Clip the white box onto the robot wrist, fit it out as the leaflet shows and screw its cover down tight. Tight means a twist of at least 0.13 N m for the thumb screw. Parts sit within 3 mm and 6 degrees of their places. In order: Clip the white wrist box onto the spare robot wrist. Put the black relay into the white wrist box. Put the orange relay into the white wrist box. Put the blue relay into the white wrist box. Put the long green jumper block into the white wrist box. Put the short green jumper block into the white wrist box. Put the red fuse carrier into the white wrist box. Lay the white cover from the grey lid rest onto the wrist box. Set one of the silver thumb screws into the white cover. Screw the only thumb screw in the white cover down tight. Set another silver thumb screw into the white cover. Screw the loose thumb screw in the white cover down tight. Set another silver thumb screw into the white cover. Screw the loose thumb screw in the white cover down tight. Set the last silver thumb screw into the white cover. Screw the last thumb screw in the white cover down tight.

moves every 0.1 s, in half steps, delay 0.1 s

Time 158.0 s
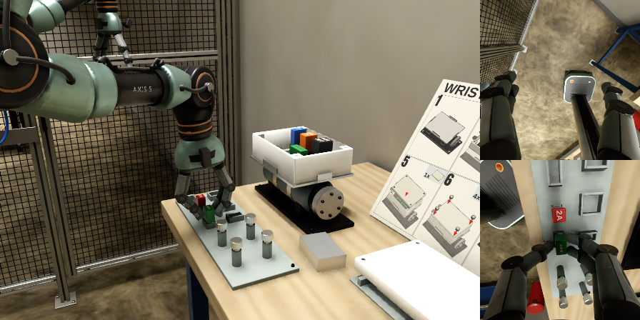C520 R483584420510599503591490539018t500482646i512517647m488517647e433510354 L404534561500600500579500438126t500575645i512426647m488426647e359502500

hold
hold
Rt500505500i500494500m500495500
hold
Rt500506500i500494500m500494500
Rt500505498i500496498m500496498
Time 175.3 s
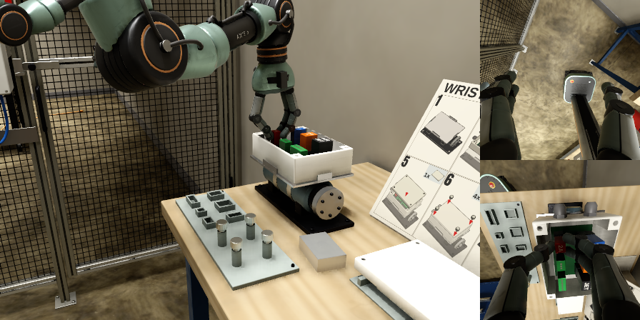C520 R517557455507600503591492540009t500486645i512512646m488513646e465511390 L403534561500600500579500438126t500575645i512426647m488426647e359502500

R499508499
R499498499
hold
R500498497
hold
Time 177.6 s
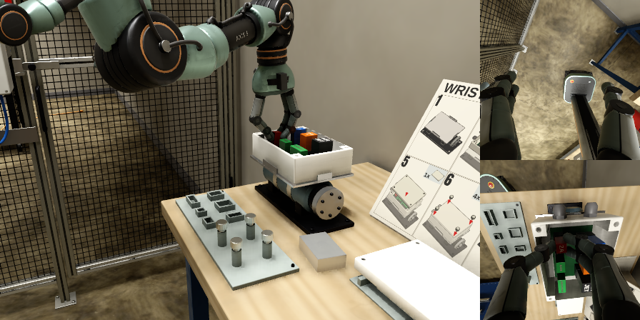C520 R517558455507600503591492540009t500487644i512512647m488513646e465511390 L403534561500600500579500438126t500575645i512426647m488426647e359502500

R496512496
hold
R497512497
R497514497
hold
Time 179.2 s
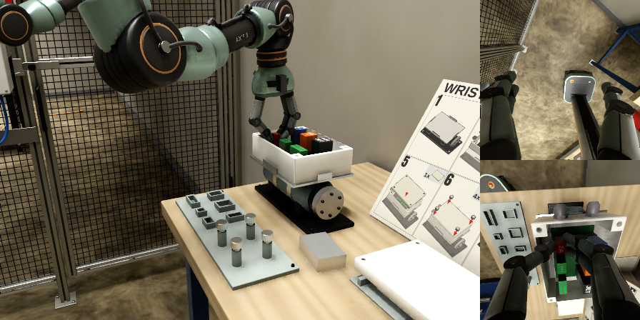C520 R517559454507600502592493540008t500487644i512512646m488513646e465511390 L404534561500600500579500438126t500575645i512426647m488426647e359502500

hold
R499500496t500508497i500493498m500493498
R497498497t500499500i500499500m500499500
R497496497t500499500i500501500m500501500
R497494497t500499500
R499490496m500500499
R499484496i500500499
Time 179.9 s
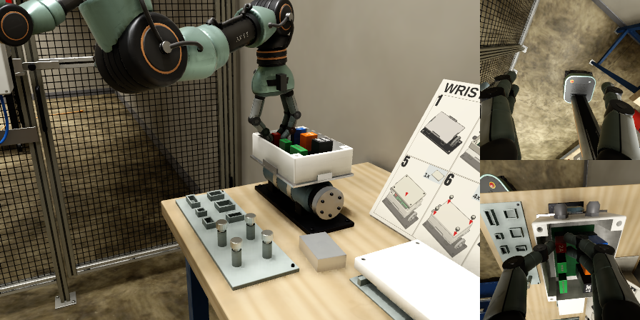C520 R517558454507600502592493539013t500485645i512514647m488515646e465511390 L404534561500600500579500438126t500575645i512426647m488426647e359502500

R497478497i500499499
R499476499
R503470494i500497499
R510464490i500501500
R523474481500500503500t500499500i500502500m500501501
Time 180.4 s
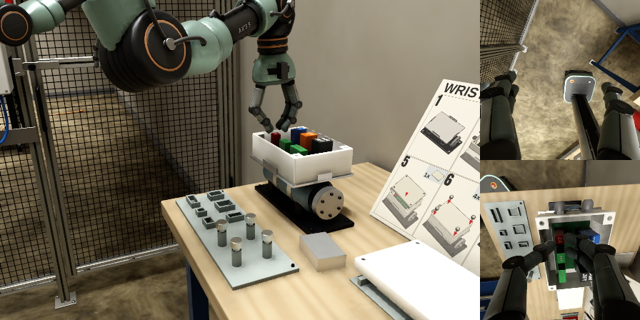C520 R518551453507600502592493539012t500485645i512514646m488515645e468510389 L404534561500600500579500438126t500575645i512426647m488426647e359502500

R535486472499500504500
R542494468499500504500
R543496467499500504500t500499500i500501500
R543496467499498504500
R540496467499498504500
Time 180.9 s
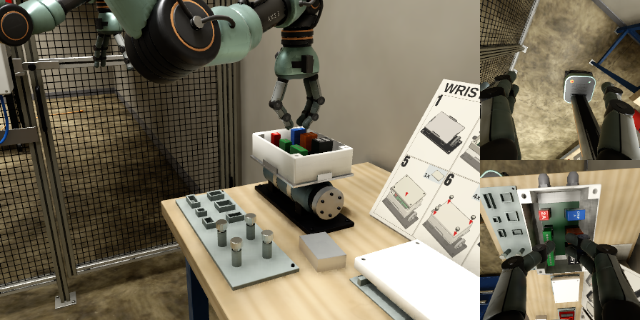C520 R528549446503600501592497540015t500483645i512516646m488516646e477506384 L404534561500600500579500438126t500575645i512426647m488426647e359502500

R540500467497500503500
R539504468t500499501
R527504477500500500500
R516502485
R507500493
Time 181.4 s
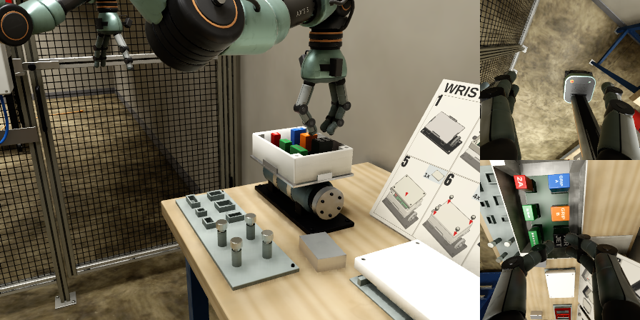C520 R539550438501600500592499540017t500482646i512516646m488516646e485501379 L404534561500600500579500438126t500575645i512426647m488426647e359502500

hold
hold
hold
R496500499t500506500i500495500m500496500
R496502499
R494504500t500506500m500495500
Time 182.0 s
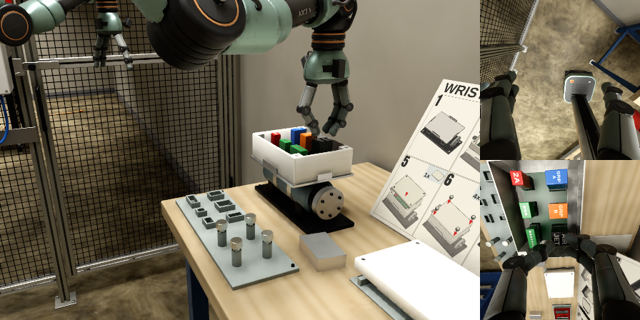C520 R539550438501600500592499540010t500486646i512513647m488513646e485501379 L404534561500600500579500438126t500575645i512426647m488426647e359502500

R494504500t500506500i500495500m500495500
R494504500t500506500i500495500m500495500
R497504500t500506500i500495500m500495500
R497504500i500495500m500495500
R499504499t500503499i500498500m500498500
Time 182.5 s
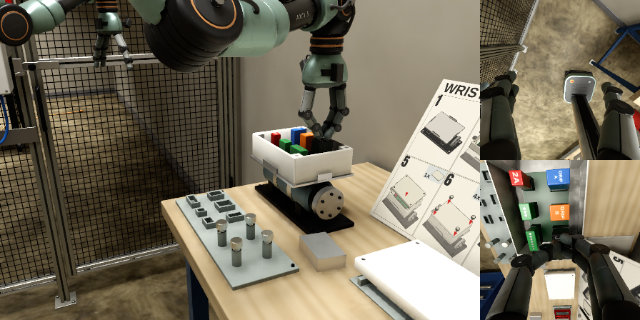C520 R538552438501600499592499540000t500494646i512507647m488507647e484501379 L404534561500600500579500438126t500575645i512426647m488426647e359502500

R499506499t500508496i500494498m500494498
R499498499t500514493i500490495m500490495
Rt500518490i500486493m500486493
hold
Ri500488494m500488494
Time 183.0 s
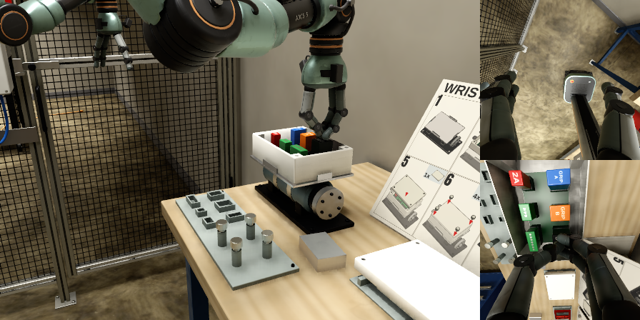C520 R539552439501600499592499540000t500499644i512503646m488504645e484501380 L404534561500600500579500438126t500575645i512426647m488426647e359502500

Rt500513492
hold
Rt500514492i500488494
hold
R499500499
R499506499
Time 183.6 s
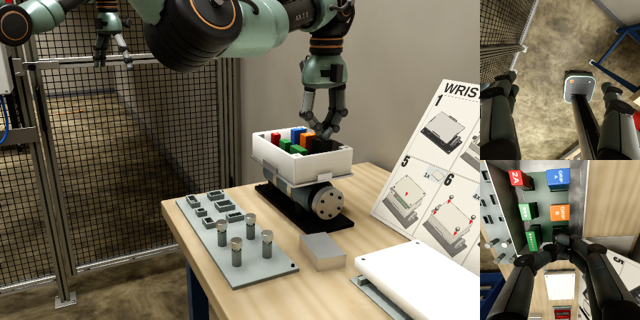C520 R538552438501600500592499540000t500499643i512503645m488503645e484501380 L404534561500600500579500438126t500575645i512426647m488426647e359502500

R499510499
R497514500
hold
R499514499
R499516499
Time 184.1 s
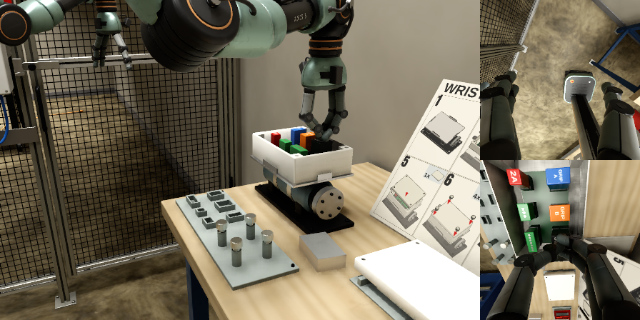C520 R538553438502600500592498540000t500499643i512503645m488503645e484501380 L403533560500600500579499438126t500575645i512426647m488426647e359502500

hold
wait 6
R499508499t500509495i500493497m500494497
R497498497t500487502i500514502m500514502
R499478493t500464503i500531503m500531503
R499456484t500458502i500537502m500537502
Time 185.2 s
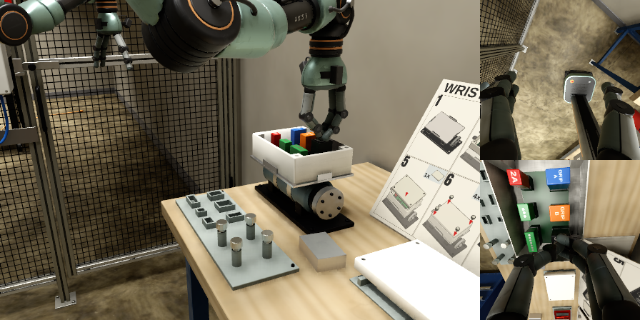C520 R538552438501600499592499540000t500494644i512508646m488508646e484501379 L404534561500600500579500438126t500575645i512426647m488426647e359502500

R501452472t500464500i500532500m500532500
R504458460i500521499m500521499
R502472465i500511499m500511499
R502482479
R500492492
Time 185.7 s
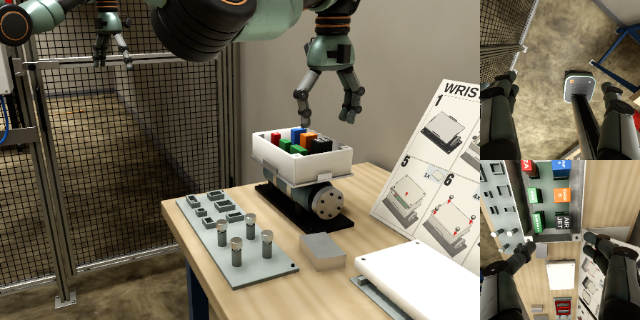C520 R539543431501600500592499540077t500452645i512546647m488546647e489496369 L403533560500600500579500438126t500575645i512426647m488426647e359502500

hold
hold
hold
hold
hold
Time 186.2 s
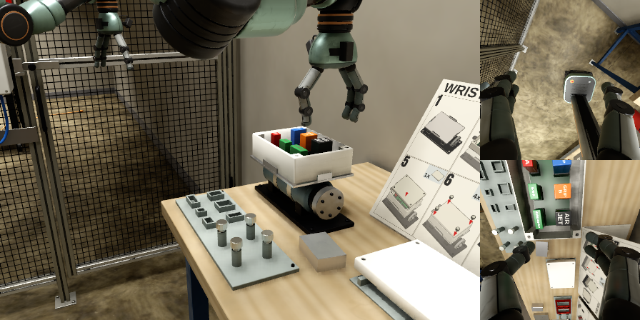C520 R540542431501600500592499540078t500452645i512547647m488547647e489495369 L404534561500600500579500438126t500575645i512426647m488426647e359502500

Rt500496500i500504500m500503500
Rt500482499i500518499m500517499
Rt500463492i500536493m500536493
Rt500457485i500547484m500547484
Rt500464481
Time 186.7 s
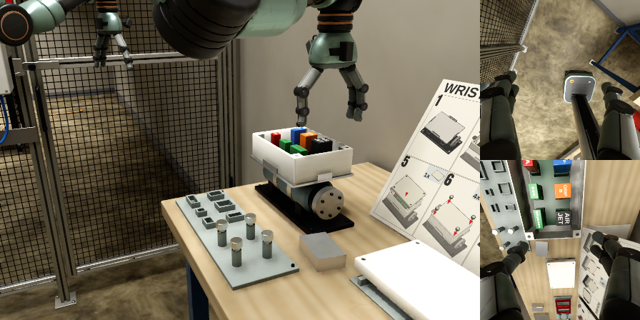C520 R540542431501600500592499540126t500427642i512571645m488571645e489495369 L404534561500600500579500438126t500575645i512426647m488426647e359502500

Rt500479486i500523486m500523486
Ri500510493m500510493
Rt500493494
Rt500497497
B497497501
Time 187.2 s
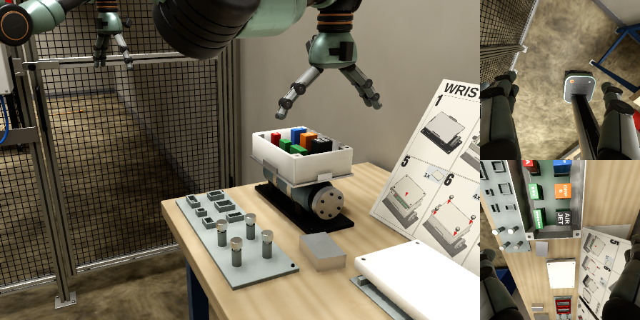C520 R540542431501600500592499540126t500399626i512603629m488602629e489495369 L404534561500600500579500438126t500575645i512426647m488426647e359502500

Rt500499499 B490487504
B481474508
B474464511
B471461511
B472462510
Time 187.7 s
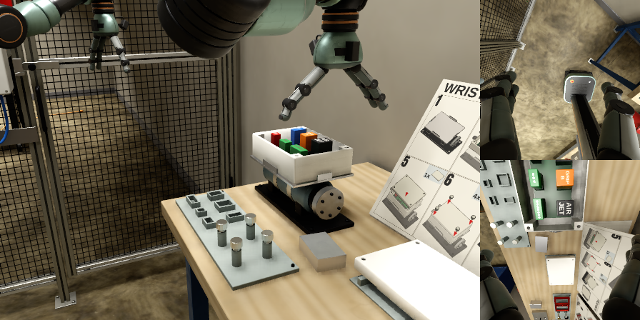C520 R543542421501600499590499543126t500398626i512603629m488602629e495495355 L403534548501600499580499440126t500575645i512426647m488426647e361502482

B478471509
B488484506
hold
hold
hold
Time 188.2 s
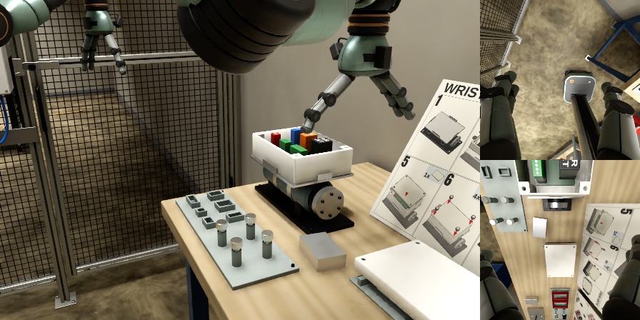C520 R547542411501600500590499544126t500398626i512603629m488602629e498496348 L405533534500600500581500442126t500575645i512426647m488426647e362502473

hold
hold
hold
hold
hold
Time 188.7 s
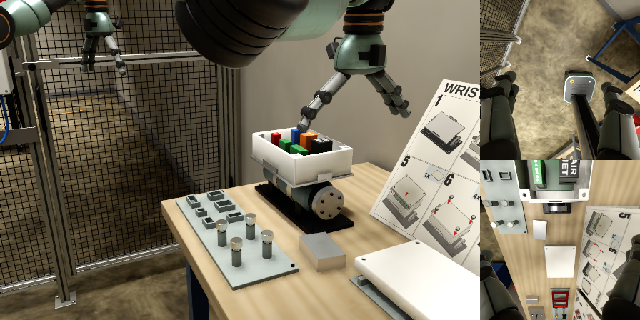C520 R547542411501600500590499544126t500398626i512603629m488602629e499495347 L404533535500600500581500442126t500575645i512426647m488426647e362502473

hold
hold
R500500492t500508508i500490506m500490506
R503504483t500512510i500486508m500487508
R508510473t500512510i500488507m500487508
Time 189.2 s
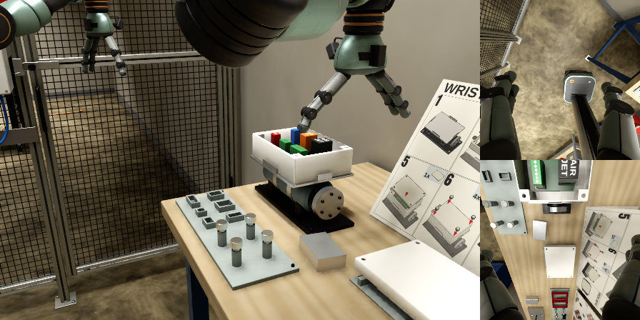C520 R547542412501600499590499544126t500399627i512601630m488600630e499495347 L404534536500600500581499442126t500575645i512426647m488426647e363502473

R513514465500502500500i500489507m500489508
R518520455t500505504i500495504m500495504
R522524448500502500500t500505504i500495504m500495504
R522526442t500505503i500497502m500496502
R521526441500502500500t500513506i500490504m500489505
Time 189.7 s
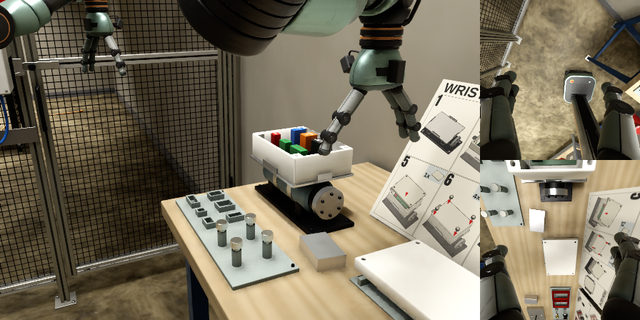C520 R552548400501600499590500543126t500413639i512585640m488585640e501490337 L404534535500600500581500442126t500575645i512426647m488426647e363502473

R520526440t500502501i500499501m500499500
R520526440500502500500
R521524441t500495498
R521526441500502500500
R520528442499504499500
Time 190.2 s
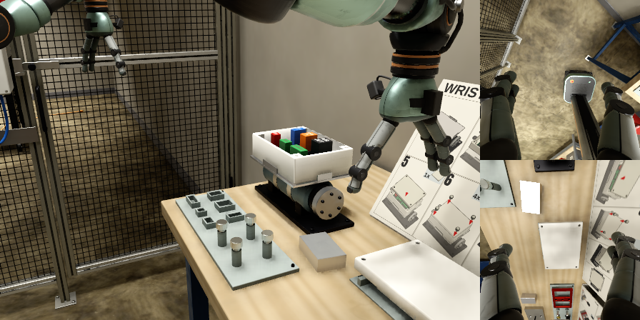C520 R559556383500600499591500542126t500416640i512584641m488582641e502483328 L404534535500600500581500442126t500575645i512426647m488426647e363502473

R519528445
R518536452
R516544462
R513552471
R509554478501500499500
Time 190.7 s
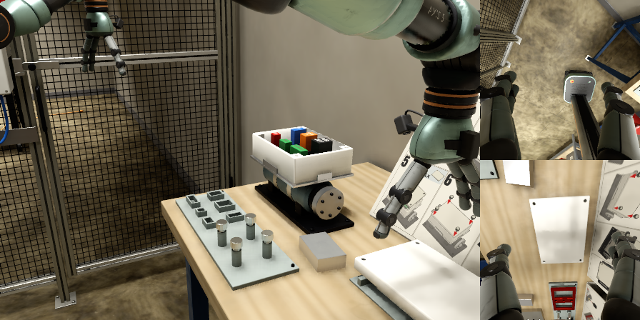C520 R565567371501600499591500540126t500415640i512584641m488583641e501485330 L404533535500600500581500442126t500575645i512426647m488426647e363502473

R505558485
R502560490
R499552499
R497542500
R497528500
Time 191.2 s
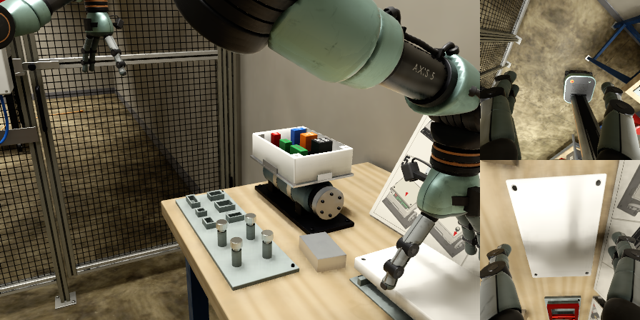C520 R566583368500600500592500540126t500415640i512584641m488583641e499492340 L405533535500600500581500442126t500575645i512426647m488426647e363502473

R496516501
hold
hold
hold
hold
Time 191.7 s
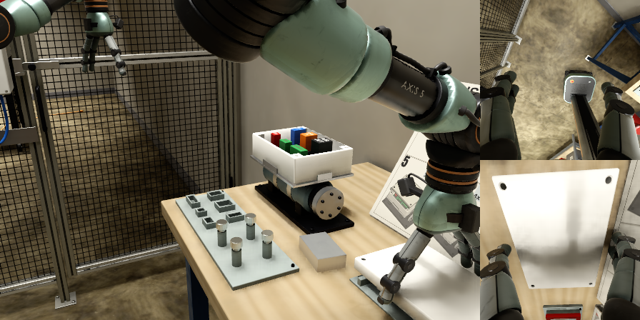C520 R566587368501600499592499540126t500415640i512584641m488583641e499493342 L404534535500600500581500442126t500575645i512426647m488426647e363502473

R497498497t500507504i500493504m500498502
R497500497t500515505i500486505m500490505
R499500496t500514505i500486505m500489506
R497498497t500508502i500489502m500489504
Rt500493498i500498501m500491502
Rt500490497i500497501m500498501
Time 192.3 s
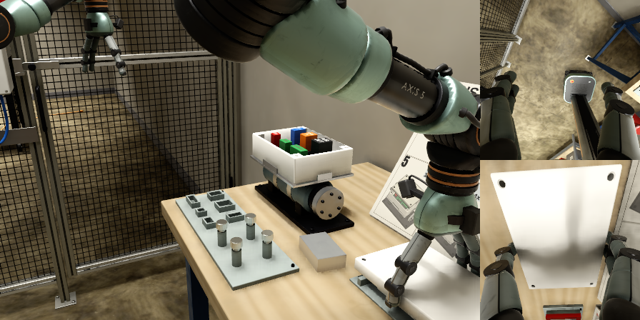C520 R566587367501600499592499540126t500425644i512571646m488571646e499493342 L405534535500600500581500442126t500575645i512426647m488426647e363502473

Rt500505503i500490504m500493503
Rt500524508i500475504m500478504
Rt500536508i500469502m500470503
Ri500470502
Rt500536508i500471502m500473502
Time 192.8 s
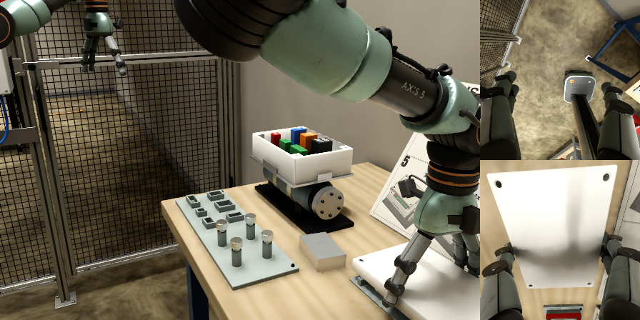C520 R566587367501600499592500540125t500424644i512566647m488566647e499493342 L404534535500600500581500442126t500575645i512426647m488426647e363502473

Rt500535507i500470502
hold
R499494499
R499486499
R496474499
R496464499
R496450501
R494442506
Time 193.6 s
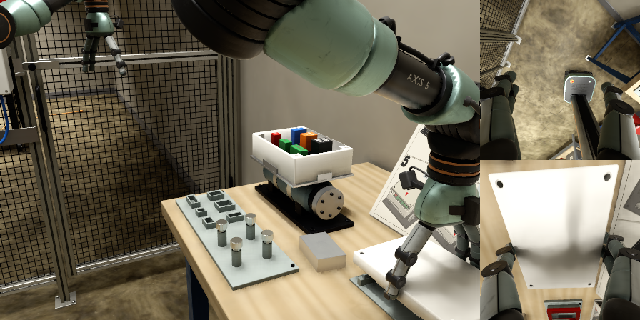C520 R566582367501600499592499540125t500424644i512567647m488567647e499490335 L405533535500600500581500442126t500575645i512426647m488426647e363502473

R493438513t500533507i500469502m500471503
R490434518
R490432518
R490434518
R490436524
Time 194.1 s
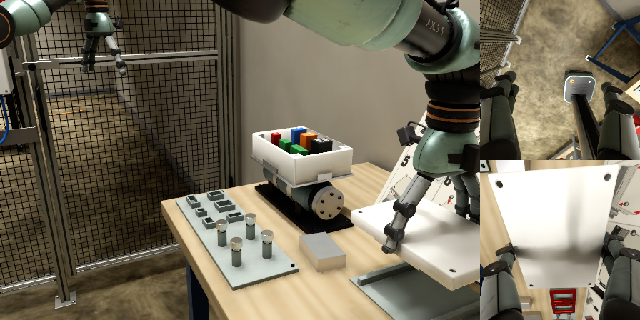C520 R564565372501600499592499540125t500424644i512566646m488567647e502482326 L405534535500600500581500442126t500575645i512426647m488426647e363502473

R487440529
R482448539
R476456548
R473464553
R473468556
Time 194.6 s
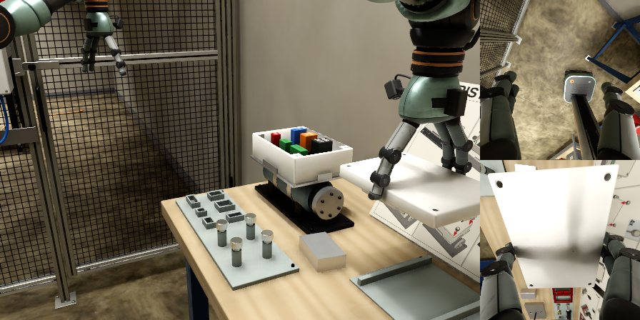C520 R560551382501600499592499540125t500424644i512566646m488567647e504479327 L405533535500600500581500442126t500575645i512426647m488426647e363502473

R472472560
R470476562
R468482562
R468488562t500532507i500468503m500471503
R468492562
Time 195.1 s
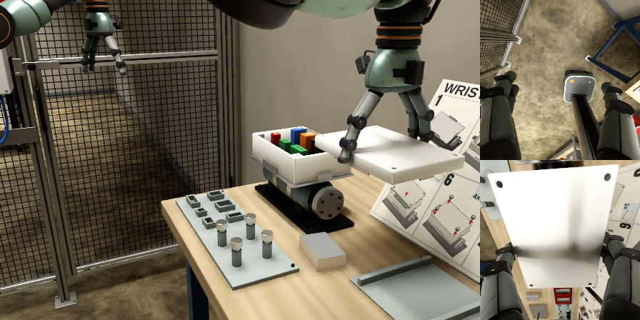C520 R553546399501600499592499540125t500424644i512566646m488567647e501490338 L405534535500600500581500442126t500575645i512426647m488426647e363502473

R468496562
R469498563
R470500562
R471498559
R469498560
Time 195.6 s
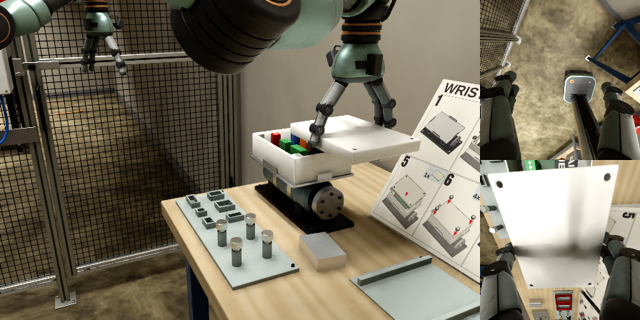C520 R545546416501600499592499540125t500424644i512566646m488566647e495500355 L404534535500600500581500442126t500575645i512426647m488426647e363502473

R468498562
R468500562
R470500562
R469502560
R469502555
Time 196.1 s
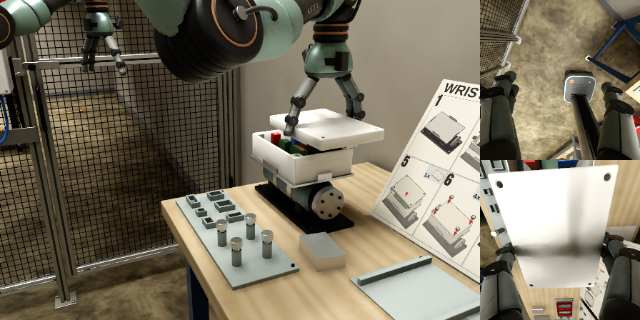C520 R537546433501600499592500540125t500424644i512566646m488566647e487504373 L404534535500600500581500442126t500575645i512426647m488426647e363502472

R472502549t500531507m500470503
R478504538
R482506528
R490504518
R493500510
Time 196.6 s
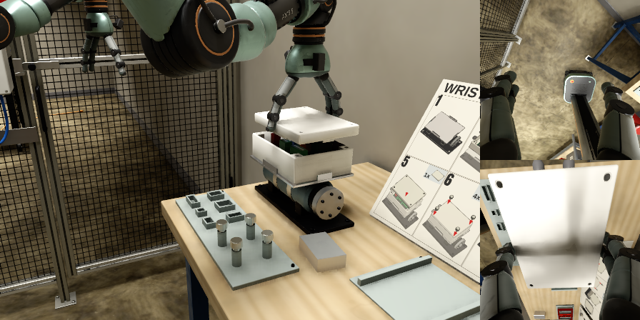C520 R531548445501600499592499540125t500424644i512566647m488566647e482505383 L404534535500600500581500442126t500575645i512426647m488426647e363502472

hold
hold
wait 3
R500498497
Rt500530507i500468503
hold
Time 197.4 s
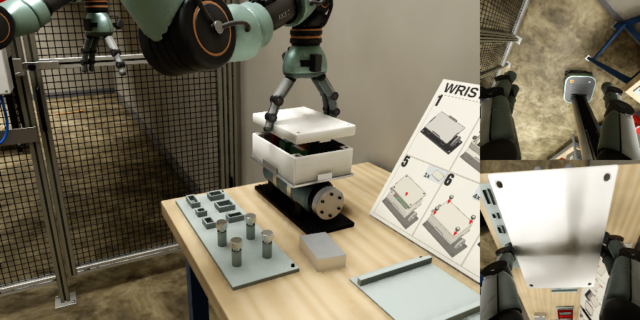C520 R530549446501600499592499540125t500424644i512566647m488566647e482505383 L404534535500600500581500442126t500575645i512426647m488426647e363502472

hold
R497500497
R497504497499502501500
R497506497
R499506499
R499508499
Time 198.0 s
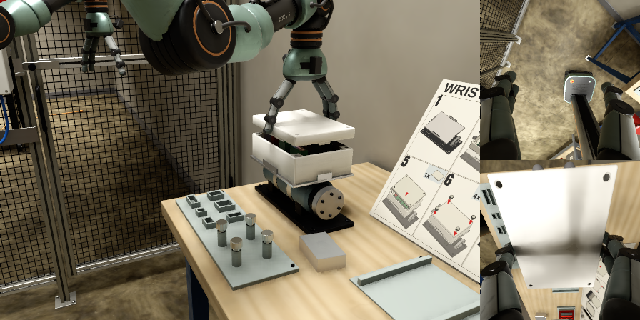C520 R530550446500600498592500539125t500423644i512566647m488566647e482505383 L404534535500600500581500442126t500575645i512426647m488426647e363502473

R497510497
R497508497
R499506499
R499506499
R499504499
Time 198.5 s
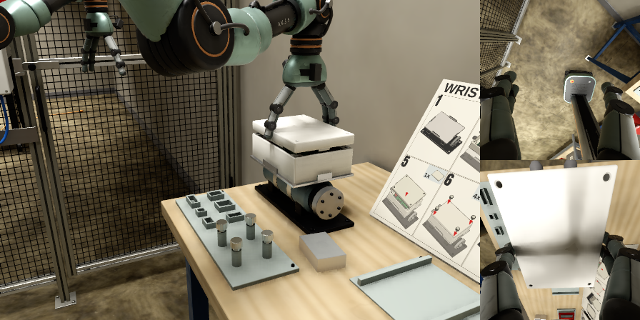C520 R530553446500600498592500540125t500423644i512566647m488566647e481505383 L404534535500600500581500442126t500575645i512426647m488426647e363502472

R499504499
R499504499t500529507i500468502
R499504499
R497504497
R497506497
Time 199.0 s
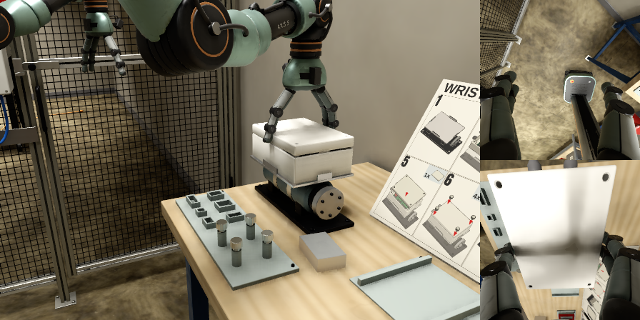C520 R530555446501600498592500540125t500423644i512565647m488565647e481505383 L404534535500600500581500442126t500575645i512426647m488426647e363502472

R497504497
R497498497
hold
R497498497
hold
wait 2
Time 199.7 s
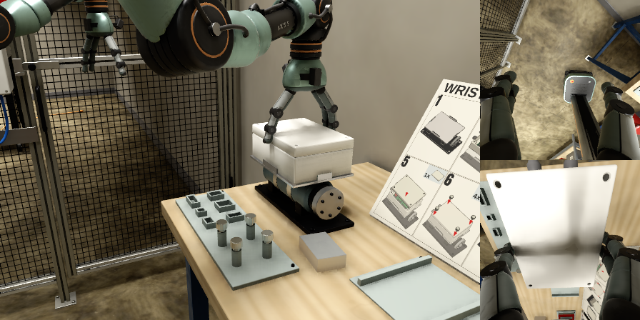C520 R530555446500600499592500540125t500423644i512565647m488565647e481505383 L404534535500600500581500442126t500575645i512426647m488426647e363502473

R497500497
R499504496
R499506496
R500508497
hold
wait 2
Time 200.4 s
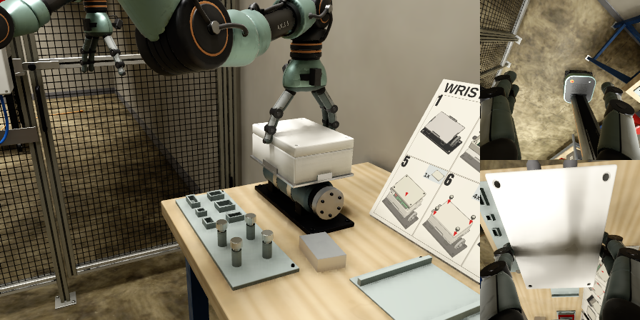C520 R530555446501600499592500540125t500422643i512564647m488564647e481505384 L404534535500600500581500442126t500575645i512426647m488426647e363502473

R499510496
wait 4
R499506496
R499502496
R499500496
R497500497
hold
hold
